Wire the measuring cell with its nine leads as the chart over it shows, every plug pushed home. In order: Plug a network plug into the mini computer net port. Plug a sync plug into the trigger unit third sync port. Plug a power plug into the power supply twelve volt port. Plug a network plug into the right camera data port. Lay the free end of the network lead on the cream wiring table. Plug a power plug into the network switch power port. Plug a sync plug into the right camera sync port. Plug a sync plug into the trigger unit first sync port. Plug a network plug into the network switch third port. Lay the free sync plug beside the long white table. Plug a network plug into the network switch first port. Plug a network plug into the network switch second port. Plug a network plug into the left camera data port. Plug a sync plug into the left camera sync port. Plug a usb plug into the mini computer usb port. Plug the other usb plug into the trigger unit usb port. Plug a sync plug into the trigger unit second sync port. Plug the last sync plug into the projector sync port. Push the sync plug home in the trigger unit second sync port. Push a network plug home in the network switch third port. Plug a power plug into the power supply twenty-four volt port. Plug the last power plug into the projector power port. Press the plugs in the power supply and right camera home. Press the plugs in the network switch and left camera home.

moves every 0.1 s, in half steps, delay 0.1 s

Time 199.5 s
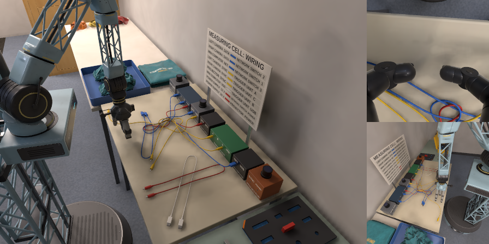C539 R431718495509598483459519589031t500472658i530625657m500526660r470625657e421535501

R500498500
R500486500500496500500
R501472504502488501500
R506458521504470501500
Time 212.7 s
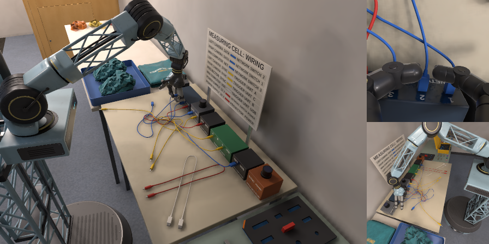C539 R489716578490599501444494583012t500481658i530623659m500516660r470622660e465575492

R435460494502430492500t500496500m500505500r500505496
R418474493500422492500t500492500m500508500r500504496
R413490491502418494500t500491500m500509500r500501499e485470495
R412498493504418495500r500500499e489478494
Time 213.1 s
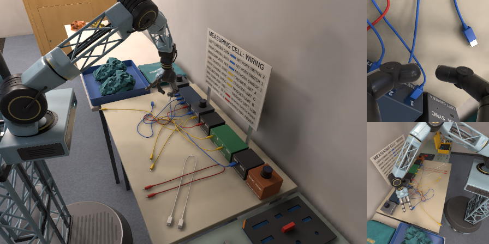C539 R475709576496600498411497545022t500477658i530623659m500522660r470624658e461566491

R416512493504426495500r500503497e492488500
R424520495504436495500
R444532497503454497500
R469538499503472499500
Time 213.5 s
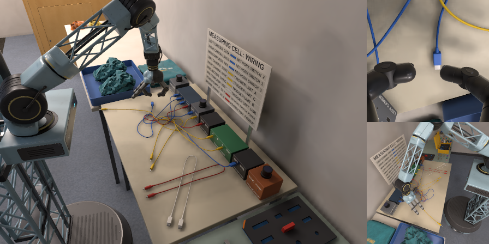C539 R459712575500600500400500496032t500472657i530623659m500527660r470622659e458563491

R488536498502488501500
R496524501
hold
hold
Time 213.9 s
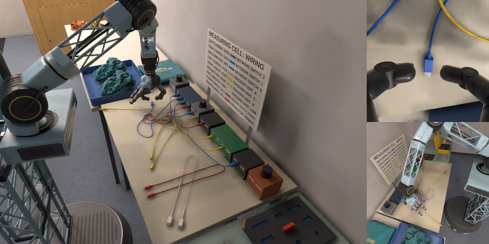C539 R456718575500600501401500488032t500471658i530623659m500527660r470623659e459566493

R500500500
hold
R501502498t500504500m500498500r500502498
R501510498t500507500m500495500
R499522497498500499500
R497532497m500495500
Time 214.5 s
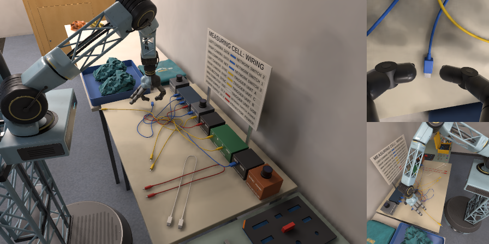C539 R456719575500600501401500488028t500474657i530623659m500525660r470622659e459567493

R497534497498502499500m500495500
R497532495t500502500m500495500
R497530497t500502500
R499522497t500500499i500502498m500498499
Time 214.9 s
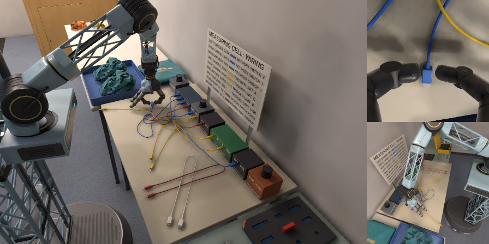C539 R456725574500600500401500489018t500478658i530623659m500519660r470622660e459571497

R501514498t500502498i500499500m500495497r500500499
R501506498t500501500i500502498m500500501r500503497
Rt500501500i500502498m500497499r500503498
R500500500t500504499i500499500m500494498r500501499
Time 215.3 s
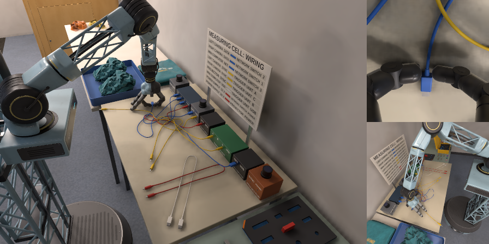C539 R455729574500600500401500489012t500480657i530620661m500515658r470619662e459573498

Rt500501501i500506495m500501501r500505496
Rt500503501i500505496m500499502
Rt500504501m500498502
R500498500
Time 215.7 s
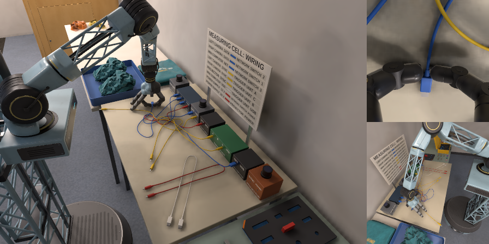C539 R455729574500600500401500489009t500481657i530622660m500514660r470623658e460573498

R500494500t500505500m500495500
R500488500t500505500m500495500
R500480500
R500472500t500504500
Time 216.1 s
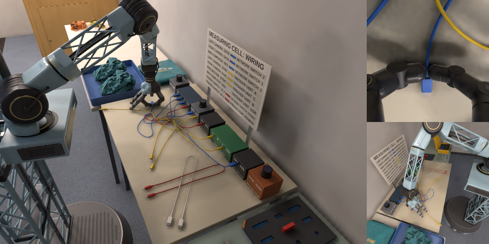C539 R456728574500600500401500489000t500486658i530625657m500510660r470625657e459572498

R503468499t500501498i500499501m500496497r500499501
R503474499t500503497i500496504m500492495r500495504
R500486500t500505495i500493506m500488492r500493506
Rt500506496i500492507r500493506
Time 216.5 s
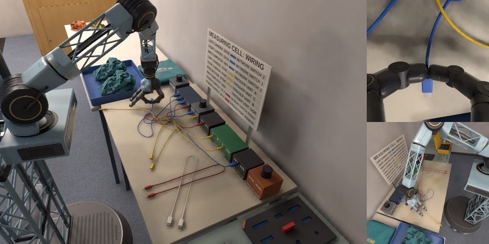C539 R456722574500600500401500489000t500487658i530624658m500509661r470624658e459568495

Rt500507496i500492506m500488493r500492506
Ri500492506r500492506
Ri500492506r500492506
R500494500i500492505r500492505
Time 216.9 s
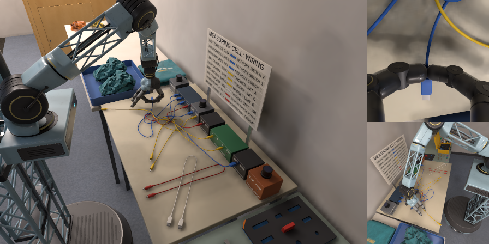C539 R456722574500600500401500489000t500487658i530614666m500508660r470614665e458568495

R500484500i500493505r500492505
R500466500i500496502r500493504
R500446500i500496502r500492504
R501432498i500500499e498464468
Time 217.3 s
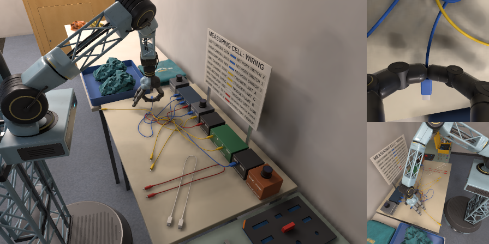C539 R456719574500600500401500489000t500487658i530607671m500508660r470605671e458566494

R501426498r500494503e496462465
R501424498r500494503e493460468
R499422502e488458473
R499424504499502502500e484462476
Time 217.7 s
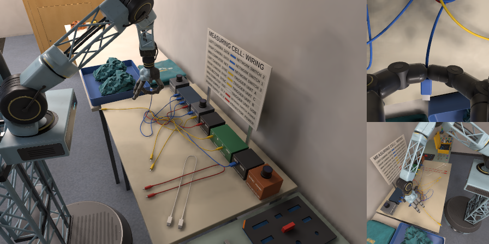C539 R456704574500600500401500489000t500487658i530601675m500508660r470598675e456558488

R494428511499506502500e482466484
R486438523497518501500
R477454541496538501500
R484476556496556501500
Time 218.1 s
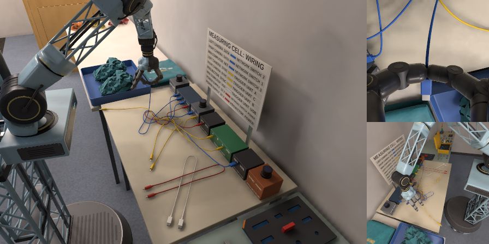C539 R454689576500600500400500495000t500487658i530601674m500508660r470595676e453550484

R504490568494572500500
R525500569494578500500
R536502566494580500500
R544504560496580501500
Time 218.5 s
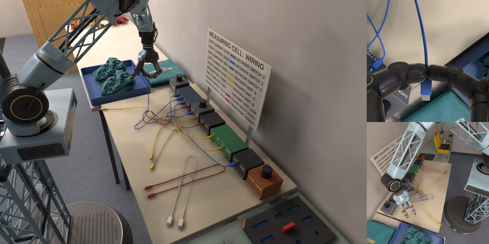C539 R454686589498600496409500540000t500487658i530601674m500508660r470595676e447552496

R547506557497578503500
R546518554497570503500
R541534551497556501500
R530548543500538500500
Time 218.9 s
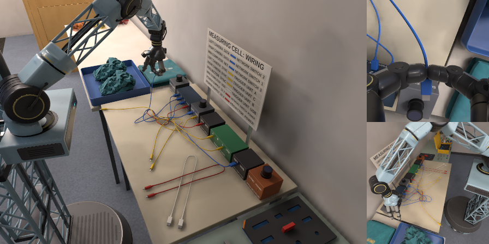C539 R463688601494600495443501582000t500487658i530601674m500508660r470595676e445562507

R521560532500520500500
R512568523501508498500
R505574516e511558524
R502574515503500499500e511554518
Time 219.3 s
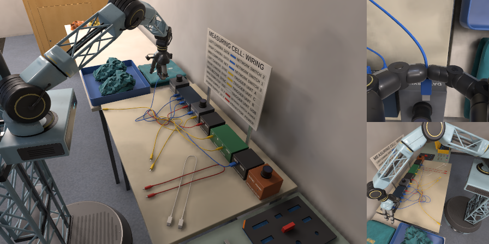C539 R468700608492600494460502592000t500487658i530601674m500508660r470595676e446574515

R501572511
R499564510
R498554508
R500540506
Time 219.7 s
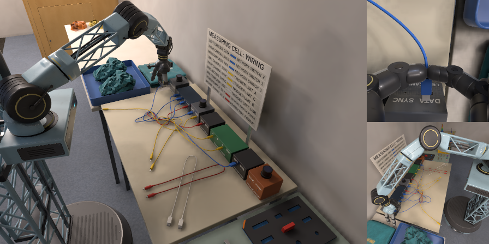C539 R468714611492600495460502592000t500487658i530601674m500508660r470595676e447585519

R501526503
R498514499
R500506500
R500500500
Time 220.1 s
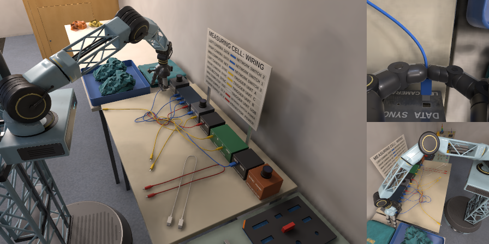C539 R468721612492600495460501592000t500487658i530601674m500508660r470595676e448590521

hold
hold
hold
R508496502
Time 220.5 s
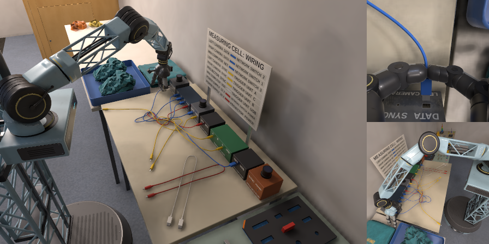C539 R468721612493600495460501592000t500487658i530601674m500508660r470595676e447590521

R513492506
R513494506
R507500504
R506504502
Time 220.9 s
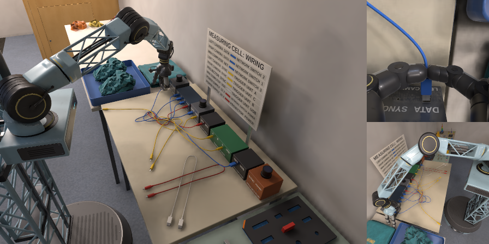C539 R470720613493600495460501592000t500487658i530601674m500508660r470595676e448591521

R505504504
R507500504500498500500
R505498504500494500500
R505496504500492500500
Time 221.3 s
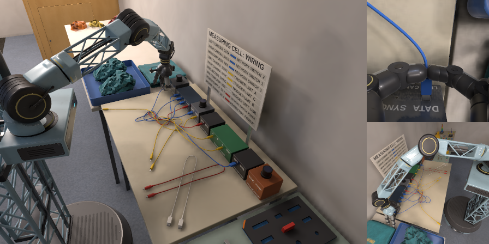C539 R471720613492600495459501591000t500487658i530601674m500508660r470595676e448592521

R505494504500494500500
hold
R502496501501498498500
hold
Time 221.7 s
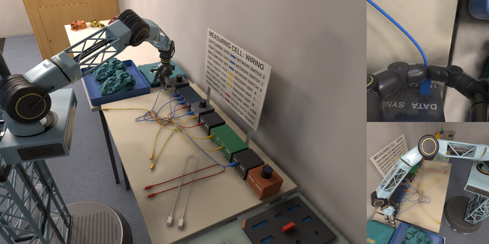C539 R472720614492600495456501590000t500487658i530601674m500508660r470595676e448593522

hold
hold
R505496506500498500500
R508496507500494500500
R512496508502492501500
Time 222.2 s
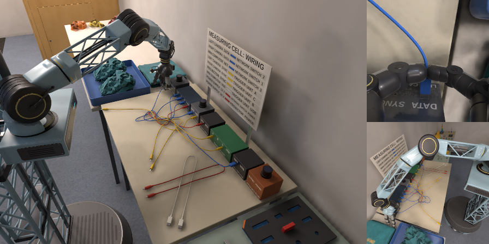C539 R472720614493600495455502589000t500487658i530601674m500508660r470595676e448593522

R512496508502492501500
R515496507
R517498507
R515498507501498498500
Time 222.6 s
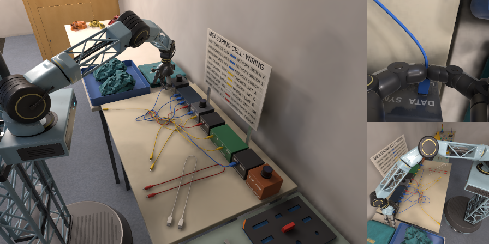C539 R473720615493600495451501587000t500487658i530601674m500508660r470595676e448595522

hold
hold
R503496503500500500500i500506497
R500496500t500505497i500513491m500493495r500508496
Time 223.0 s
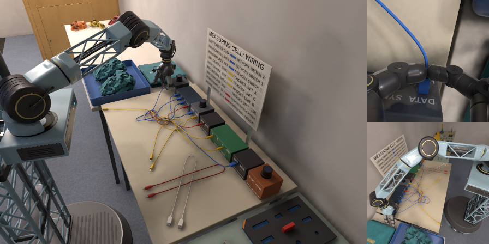C539 R474720615493600495450501587000t500487658i530601674m500507660r470595676e448595522

R498498499t500499498i500518487m500502498r500517491
R498496499t500495500i500513491m500508500r500528482
R496494499t500494500i500511491m500509500r500523484
R496490501i500508493r500518485
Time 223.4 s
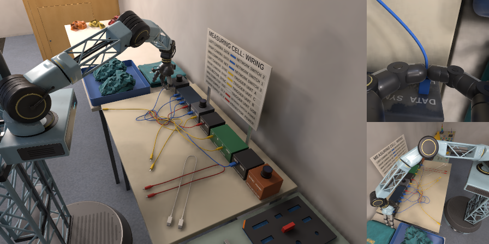C539 R474720615493600495450501587000t500486657i530617664m500509659r470608670e448594522

R494484498i500505496r500508493
R497470497t500499500m500501500r500503497
R495450496i500505496r500503497
R491434495t500499500i500502498m500501500r500501499
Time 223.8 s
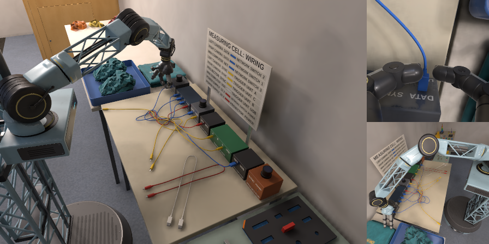C539 R473716615493600495450501587012t500481658i530623659m500516660r470624657e448591521

R484424491t500495500m500505500
R476426484t500492500i500501499m500508500
R462436475500494500500t500491500m500509500r500499501
R447450469500486500500
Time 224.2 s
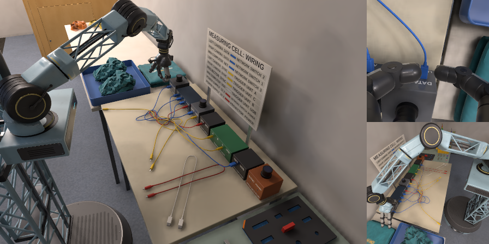C539 R469702613494600495450501587019t500478658i530622659m500520660r470625656e446580518

R435470461500468500500e495442469
R429484459500448500500
R428494456500432500500
R427496458500424500500
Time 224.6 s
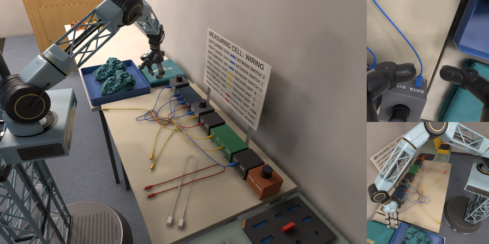C539 R457695606495600495433501574031t500472658i530623658m500526660r470625657e444567511

R426498456502420501500
R428500456502418501500
R430500455502420501500
R428500456502420501500
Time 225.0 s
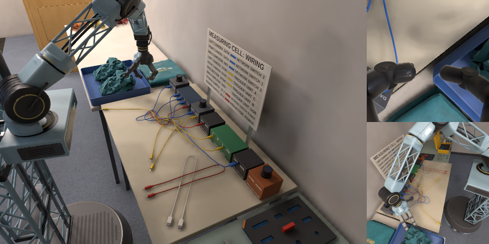C539 R443695597499600495404501527031t500472658i530623658m500526660r470625657e443559506

R427500458502420501500
R430498457502420501500e508484475
R428498456501420503500
R428500456501420503500
